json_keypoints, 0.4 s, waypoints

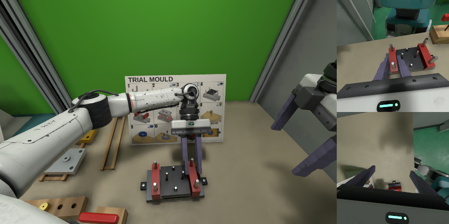R 461 -170 220, 0 0 -100, -99 -16 0, 128. L 389 41 71, -65 -31 -69, -44 90 0, 32. Base. Camera 149 32 511, 71 29 -64, 38 -93 0
{"right": {"points": [460.9, -170.6, 340.4, 533.8, -158.3, 220.3, 387.8, -182.6, 220.5]}, "left": {"points": [466.4, 78.7, 154.6, 377.4, 64.3, 71.3, 400.2, 17.8, 71.2]}, "base": [0.0, 0.0, 0.000]}

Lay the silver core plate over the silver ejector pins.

{"right": {"points": [461.2, -170.8, 340.7, 534.0, -158.6, 220.6, 388.0, -182.8, 220.7]}, "left": {"points": [457.6, 96.4, 245.5, 369.4, 82.8, 159.8, 398.7, 29.5, 159.7]}}
